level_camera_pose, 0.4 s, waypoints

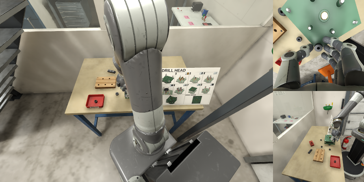R -77 670 469, 0 100 0, 80 0 -60, 32, tips 0 -28 176, 30 21 177, 0 27 178, -30 21 176. Base. Head -36 55. Camera 794, 0 82 57, 100 0 0
R481668367500600500580500440032t500500500i500500500m500500500r500500500 B500500500 E500500

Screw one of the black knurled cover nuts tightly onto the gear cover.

R481668367500600500598500518032i500503501r500502501
